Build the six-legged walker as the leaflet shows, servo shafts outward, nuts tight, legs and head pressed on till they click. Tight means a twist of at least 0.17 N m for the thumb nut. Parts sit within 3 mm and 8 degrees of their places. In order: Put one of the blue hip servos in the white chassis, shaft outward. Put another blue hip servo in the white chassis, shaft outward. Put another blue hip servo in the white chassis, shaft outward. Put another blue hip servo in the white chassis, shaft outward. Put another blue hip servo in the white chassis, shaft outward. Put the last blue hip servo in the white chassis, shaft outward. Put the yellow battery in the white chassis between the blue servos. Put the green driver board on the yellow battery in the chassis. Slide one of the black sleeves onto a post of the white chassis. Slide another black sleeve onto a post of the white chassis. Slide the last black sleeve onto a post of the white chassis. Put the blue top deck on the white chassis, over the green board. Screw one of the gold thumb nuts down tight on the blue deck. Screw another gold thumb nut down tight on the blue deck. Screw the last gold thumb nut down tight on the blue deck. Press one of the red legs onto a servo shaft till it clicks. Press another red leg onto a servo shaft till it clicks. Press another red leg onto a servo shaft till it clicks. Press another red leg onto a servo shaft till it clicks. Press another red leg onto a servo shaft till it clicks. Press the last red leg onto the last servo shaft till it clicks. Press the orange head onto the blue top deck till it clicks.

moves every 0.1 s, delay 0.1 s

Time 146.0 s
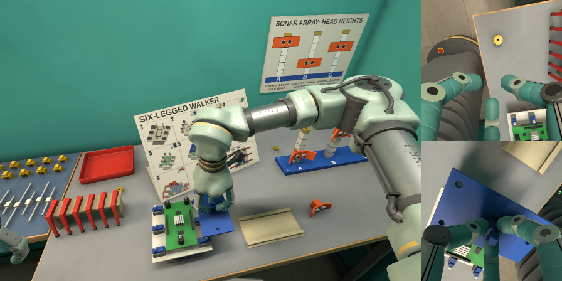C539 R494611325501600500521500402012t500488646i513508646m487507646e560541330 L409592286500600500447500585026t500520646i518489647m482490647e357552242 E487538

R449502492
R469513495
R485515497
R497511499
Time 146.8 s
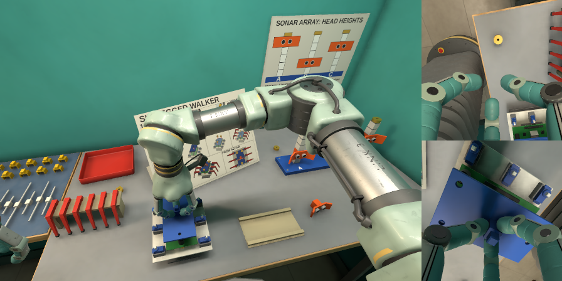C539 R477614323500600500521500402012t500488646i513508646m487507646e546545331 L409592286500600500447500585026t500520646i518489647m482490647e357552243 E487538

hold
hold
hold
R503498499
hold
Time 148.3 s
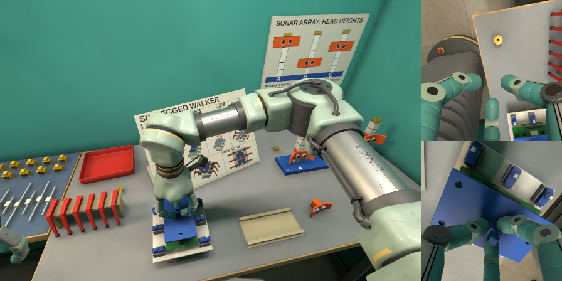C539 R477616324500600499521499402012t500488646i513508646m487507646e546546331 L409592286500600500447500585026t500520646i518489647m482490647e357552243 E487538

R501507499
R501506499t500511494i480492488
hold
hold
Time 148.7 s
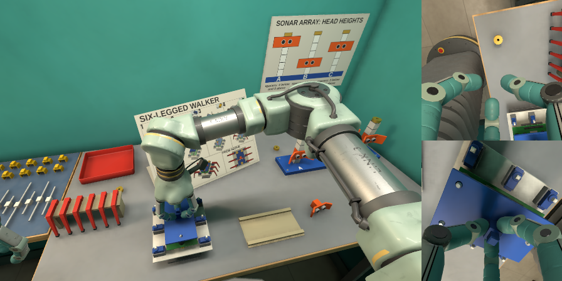C539 R477619324500600499521499402012t500488646i513508646m487507646e546548331 L409592286500600500447500585026t500520646i518489647m482490647e357552243 E487538

hold
Ri481493489m518493489 Lt500502501i501500500m499499500
Rt500505498i491496496m509496496 L501496500t500503501i502499500m498498500
R501498499t500499500i500499500m501500500 L500497500
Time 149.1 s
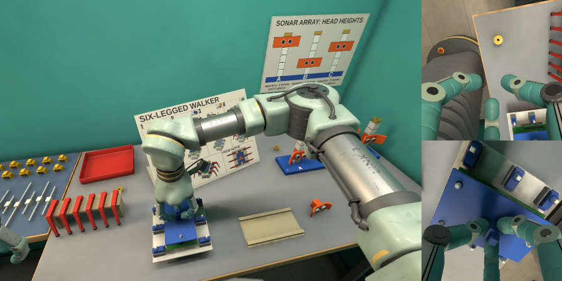C539 R477619324500600499521499402013t500488645i513508646m487507646e546548331 L409592286500600500447500585028t500522647i519489647m481489647e357552243 E487538

R501497500t500498500i502500500m499501500 L498512502
R501496500t500497500i502501500m498501500 L496532503
R501492499t500497499i502502499m497502499 L494555505
R503485499500501500500t500493500i505504500m495503500 L493569505
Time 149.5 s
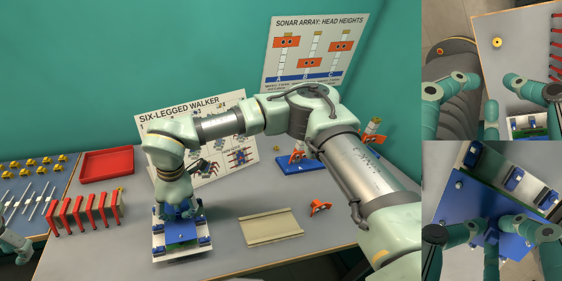C539 R477618324500600499521499402019t500484646i516509646m484509646e546547331 L407600287500600500447500585031t500523647i520488647m480488647e357556241 E487538

R512472498500505500500 L493576505
R526461498500512500500t500495501i503502501 L494575505
R545460496500520500500 L496563504
R561465495500528500500 L498547502
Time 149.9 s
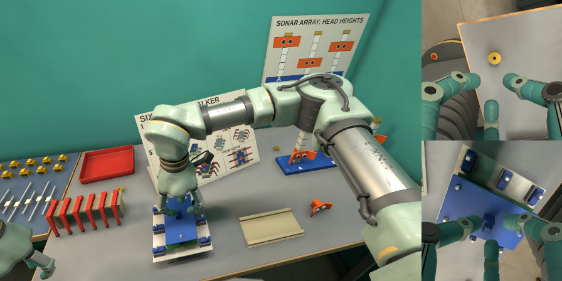C539 R484608323500600499510499401029t500478646i520512647m480511647e554541331 L405625289500600499447501585031t500523647i520488647m480488647e357567238 E487538

R572474494500533500500t500499500 L499527501
R577480494500536500500
R578483493500536499500
R578484493500536499500
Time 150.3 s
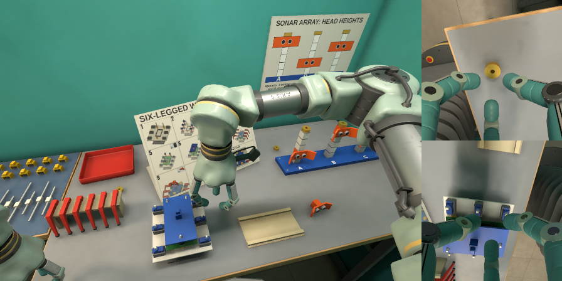C539 R507601322499600500472499404030t500477646i520512647m480511647e578539326 L404632290500600500447500585031t500523647i520488647m480488647e357570238 E487538

R578484493500536499500
R578484494500536499500
R577484494500536500500
R573485494500534500500
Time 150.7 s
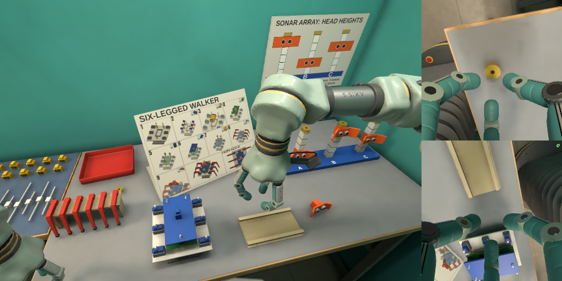C539 R532596320500600500436500423030t500477646i520512647m480511647e603539314 L404632290500600500447500585031t500523647i520488647m480488647e357570238 E487538

R561488494500529500500
R545491495500521499500
R526494497500513499500
hold
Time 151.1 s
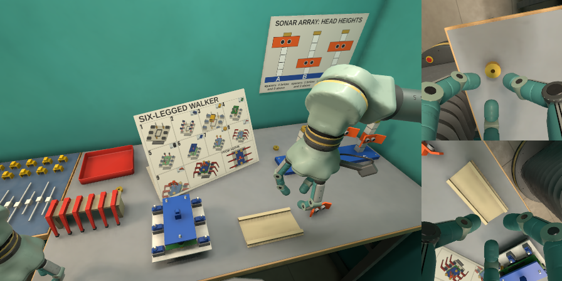C539 R549593319499600500417500444030t500477646i520512647m480511647e617541301 L404632290500600500447500585031t500523647i520488647m480488647e356570238 E487538

hold
R501499499
hold
hold
hold
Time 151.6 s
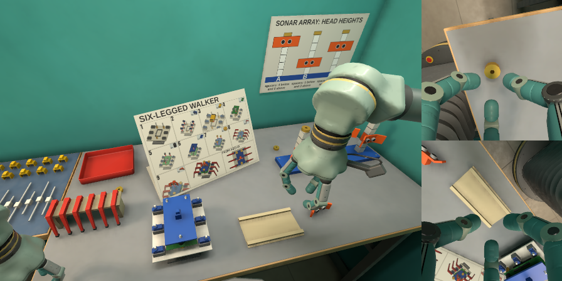C539 R550592319500600500416500446030t500477646i520512647m480511647e618541300 L404632290500600500447500585031t500523647i520488647m480488647e357570238 E487538

hold
R499499499 L501499500
hold
hold
L501499499
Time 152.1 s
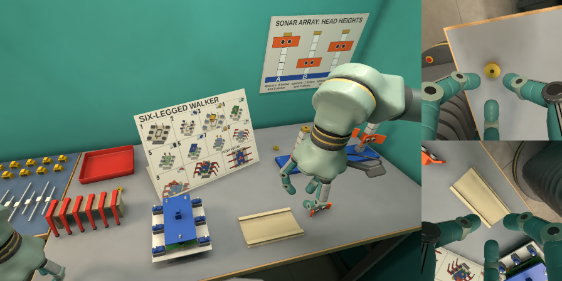C539 R550592319500600500416500446030t500477646i520512647m480511647e618541300 L404632290500600500447500585031t500523647i520488647m480488647e357570238 E487538

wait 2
L500507499
L499516499
L499526499
L499531499
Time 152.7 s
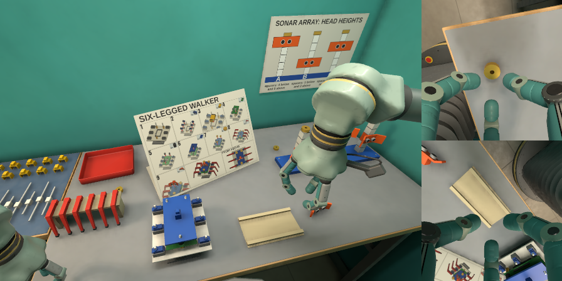C539 R550592319500600500416500446030t500477646i520512647m480511647e618541300 L404635290500600500447500585031t500523647i520488647m480488647e357572238 E487538

L499528499
L500521499
hold
hold
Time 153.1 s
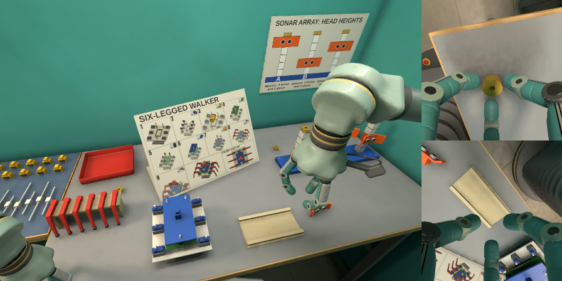C539 R550592319500600500416500446030t500477646i520512647m480511647e618541300 L404644290500600500447500585031t500523647i520488647m480488647e358576238 E487538

L500500499
hold
Lt500501500
hold
Lt500494500i496503500m504503500
Lt500495500
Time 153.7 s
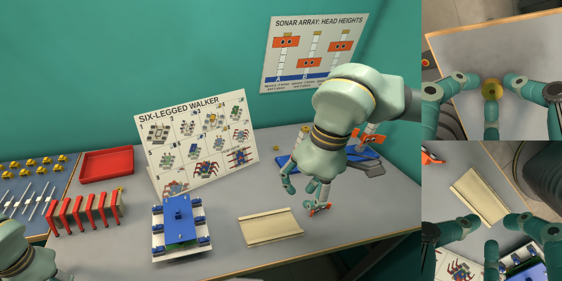C539 R550592319500600500416500446030t500477646i520512647m480511647e618541300 L404645290500600500447500585030t500523647i520489647m480488647e358576237 E487538

Lt500494500i496503500m504503500
Lt500494500i495503500m505503500
Lt500494500i495503500
Lt500497498i496502498m503502498
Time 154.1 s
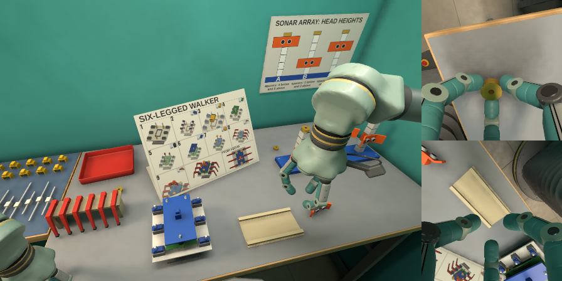C539 R550592319500600500416500446030t500477646i520512647m480511647e618541300 L403644290500600500447500585021t500518648i516491648m484491648e358576237 E487538

Lt500494496i492504495m508504495
Lt500490494i487507492m512507492
L502497500500499500500t500489495m513507493
L503491500500498500500m512506494
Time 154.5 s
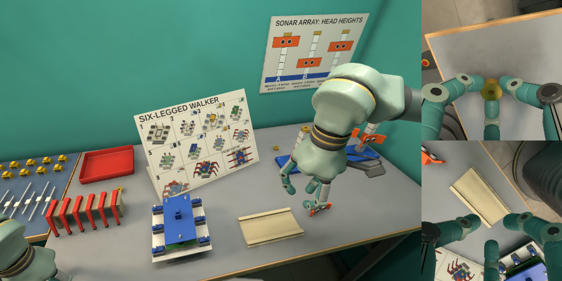C539 R550592319500600500416500446030t500477646i520512647m480511647e618541300 L404645290500600500447500584019t500517646i515491646m485492646e358576237 E487538

L511482503500492500500
L523473506500482500500t500491496
L532470509500475500500
L534473509500474500500
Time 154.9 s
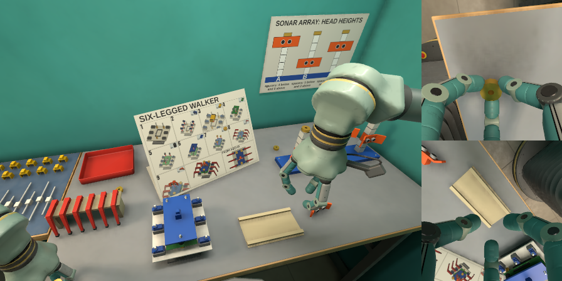C539 R550592319500600500416500446030t500477646i520512647m480511647e618541300 L410638292500600500434500575019t500517646i515491646m485492646e360576243 E487538

L533477509500475500500
L536479510500474500500
L544477512500472500500
L555475514500469500500
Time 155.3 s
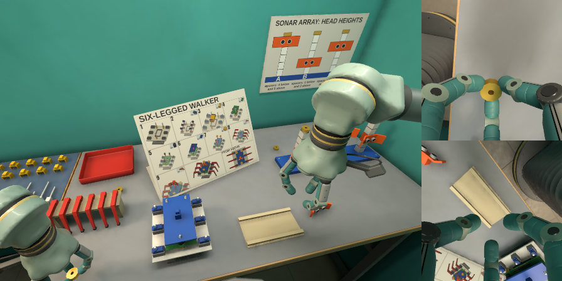C539 R550592319500600500416500446030t500477646i520512647m480511647e618541300 L421631295500600500415500552019t500517646i515491646m485492646e365578254 E487538

L564474516500468500500e541503565
L569475517500468500500e547495568
L571476518500470500500e552488567
L571477517500472500500e556484563
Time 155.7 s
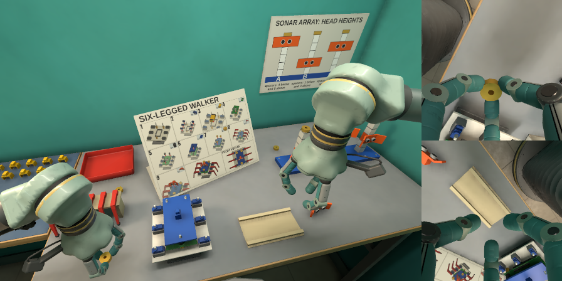C539 R550592318500600500416500446030t500477646i520512647m480511647e618540300 L443623301500600500402500519019t500517646i515491646m485492646e379578276 E487538

L571478517500473500500e560482558
L571480516500474500500e564484552
L567483516500475500500
L562486514500478499500
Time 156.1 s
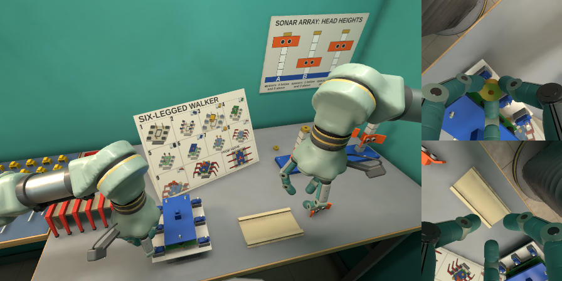C539 R550592318500600500416500446030t500477646i520512647m480511647e617540300 L466617307499600500401499489019t500517646i515491646m485492646e399572294 E487538

L548492511500483499500
L532499507501489499500
L516504503501494499500
R498498498
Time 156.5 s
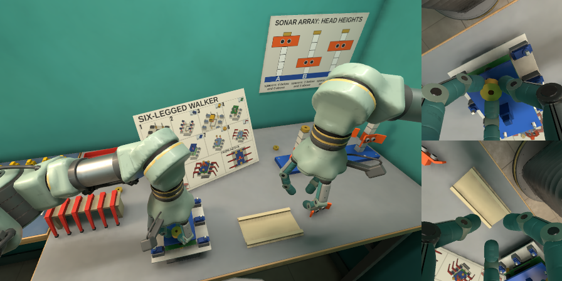C539 R550592318500600500416500446030t500477646i520512647m480511647e617540300 L479616310499600500404499474019t500517646i515491646m485492646e412573299 E487538

hold
Li487508493m512505495
hold
hold
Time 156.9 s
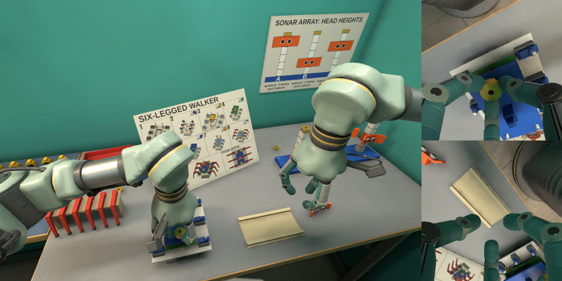C539 R550592318500600500416500446030t500477646i520512647m480511647e617540300 L480616310500600500404500473019t500517646i515491646m485491646e412574299 E487538

hold
hold
L498499499
hold
hold
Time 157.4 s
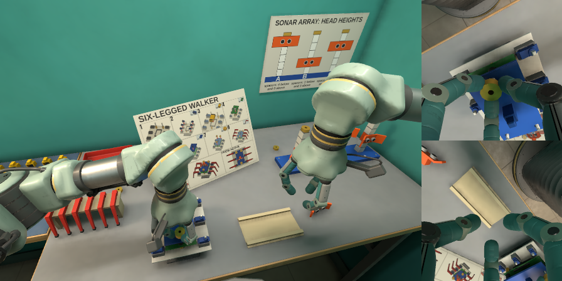C539 R550592318500600500416500446030t500477646i520512647m480511647e617540300 L479616310500600500404500473019t500517646i516491646m485491646e412574299 E487538

hold
L498501499
L498504499501500500500
L497507499
L498508499
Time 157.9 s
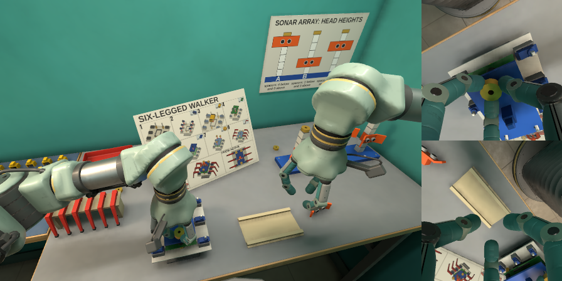C539 R550592318500600500416500446030t500477646i520512647m480511647e617540300 L479618310500600500404500473019t500517646i516491646m485491646e412575299 E487538

hold
hold
L499500499
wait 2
L499500499500513500500
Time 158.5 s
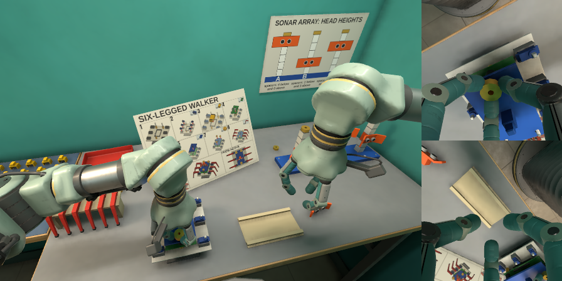C539 R550592318500600500416500446030t500477646i520512647m480511647e617540300 L479619310500600501404500473019t500517646i516491646m485491646e411576299 E487538

L500500499500528500500
L500500499500547500500
L500500499500560499500
L500500499500568499500
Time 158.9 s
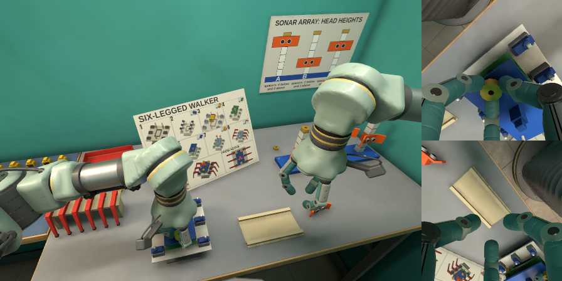C539 R550592318500600500416500446030t500477646i520512647m480511647e617540300 L479619310500600500401500514019t500517646i515491646m485492646e410571299 E487538

L500500499500571499500
L500500499501572500500
L500500499501572500500
L500500498500572500500
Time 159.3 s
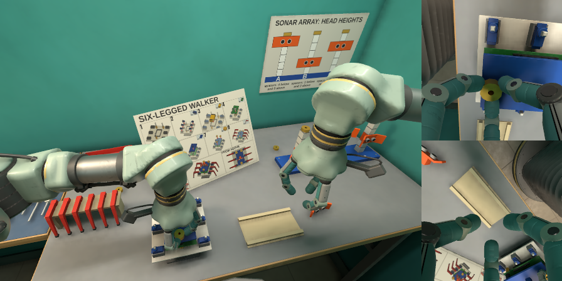C539 R550592318500600500416500446030t500477646i520512647m480511647e617540300 L479619310501600500442500581019t500517646i515491646m485492646e409563300 E487538

L500500498500572500500
L500500498500573500500e502479502
L500500498500573499500
L500500498500573499500
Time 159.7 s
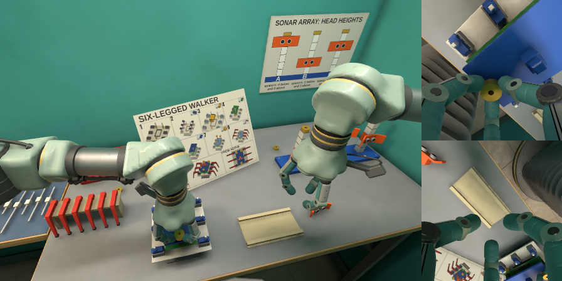C539 R550592318500600500416500446030t500477646i520512647m480511647e617540300 L479619310500600499519500598019t500517646i515491646m485492646e410555301 E487538

L500500497500572500500i487507493m513504494
L499500497500572500500
L499500497500572500500
L499500497500572500500
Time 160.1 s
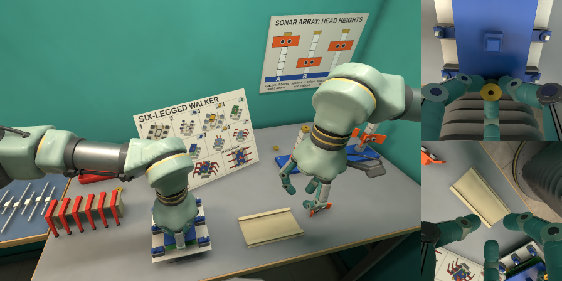C539 R550592318500600500416500446030t500477646i520512647m480511647e617540300 L479619310500600499584501554019t500517646i515491646m485491646e411548301 E487538

L499500497500572500500
L499500498500572500500
L498500498500572500500
L498500498499572500500
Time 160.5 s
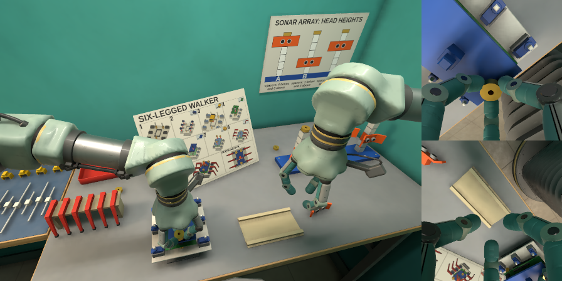C539 R550592318500600500416500446030t500477646i520512647m480511647e617540300 L479619310499600500597501476019t500517646i516491646m485491646e413541301 E487538

L498500498500572500500
L498500498500572500500
L498500498500572500500
L498500499500572500500
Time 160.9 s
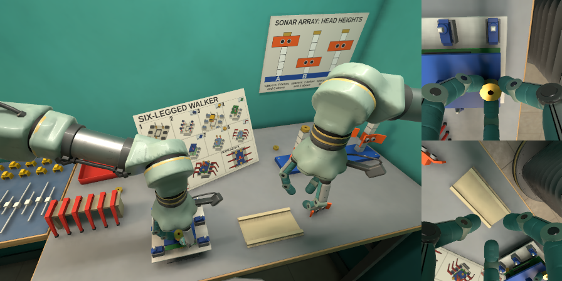C539 R550592318500600500416500446030t500477646i520512647m480511647e617540300 L479619310499600501549501413019t500517646i516491646m486491646e414535301 E487538

L498500499499571500500
L499500499500571500500
L499500499500568500500
L499500499500550500500
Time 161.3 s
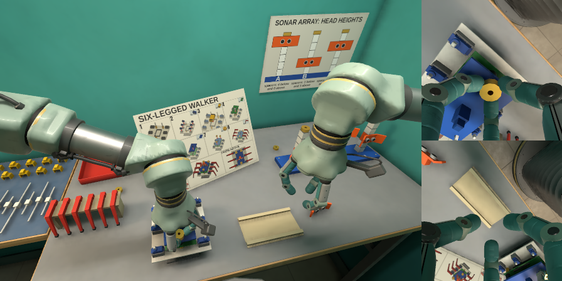C539 R550592318500600500416500446030t500477646i520512647m480511647e617540300 L479619310499600501471501404019t500516646i516491646m486491646e416530300 E487538

hold
hold
hold
hold
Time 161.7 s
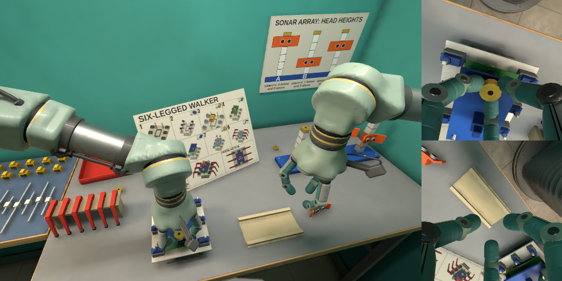C539 R550592318500600500416500446030t500477646i520512647m480511647e617540300 L479619310500600501449501414019t500516646i516491646m486491646e417529300 E487538

hold
L499499499500500500500t501493497i487508493
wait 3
L499499499500500500500
hold
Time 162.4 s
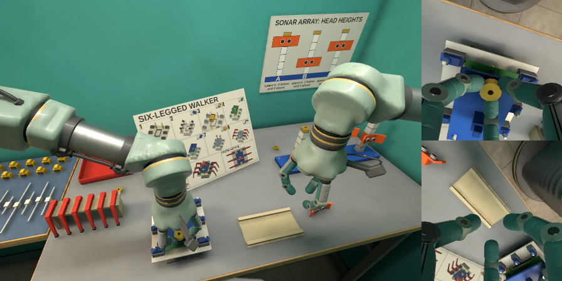C539 R550592318500600500416500446030t500477646i520512647m480511647e617540300 L479619310499600501449500414019t500517646i516491646m486491646e417529300 E487538

hold
hold
Lt500495498i490505496m509504496
Lt500498499i497502499m503501499
Lt500501500i501500500m499500500
Lt500502500i502499500m498499500
Lt500503500i502498500m497498500
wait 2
Lt500501500
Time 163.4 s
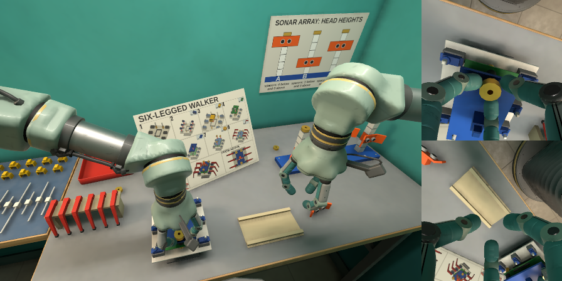C539 R550592318500600500416500446030t500477646i520512647m480511647e617540300 L479619310499600501449500414026t500520646i519489647m482489646e417529300 E487538

L500499498500497500500t500501500m499500500
L500498498500485500500t500501500
L500498498500469500500t500501500m499500500
L500496499500450500500
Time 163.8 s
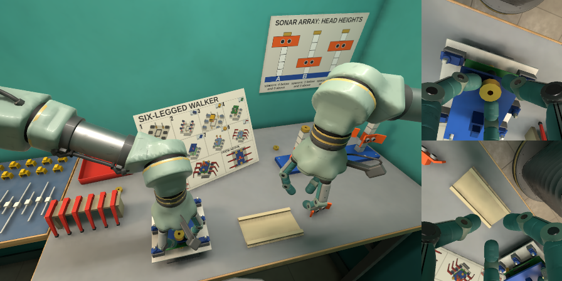C539 R550592318500600500416500446030t500477646i520512647m480511647e617540300 L479619310499600500461500408028t500522646i519489647m481489646e417530300 E487538

L500496499500436500500
L500496499500428499500
L500497499500424499500
L499497499500423499500
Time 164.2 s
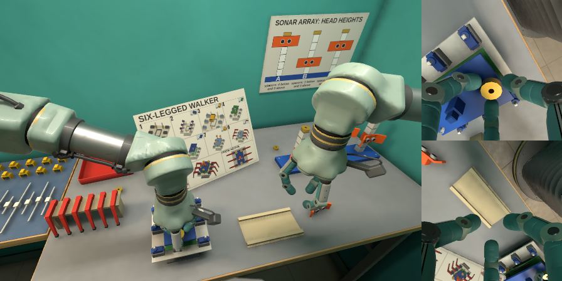C539 R550592318500600500416500446030t500477646i520512647m480511647e617540300 L479618310500600500534500406028t500522646i519489647m481489647e415533300 E487538

L499498499500423500500
L499499498500423500500
L500499498500424500500
L499499498500424500500
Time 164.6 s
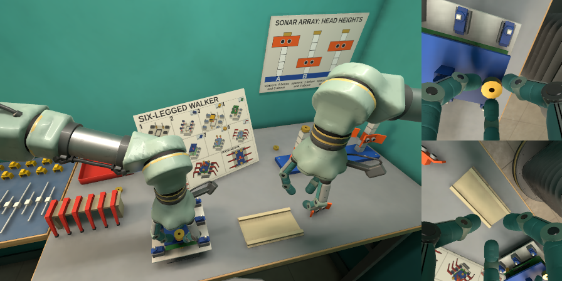C539 R550592318500600500416500446030t500477646i520512647m480511647e617540300 L479618310500600500594500466028t500522646i519489647m481489647e413538301 E487538

L499499499500423500500
L499499499500423500500
L499499499500423500500
L500499499500423500500
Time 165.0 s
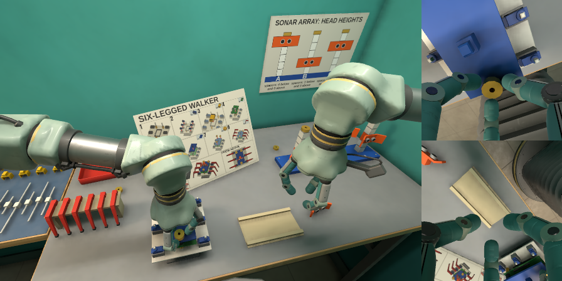C539 R550592318500600500416500446030t500477646i520512647m480511647e617540300 L479618310501600500587500550028t500522646i519489647m481489647e411544301 E487538

L500499499500423501500
L500499498500423501500e498526501
L499499499500423501500
L499499498500424500500
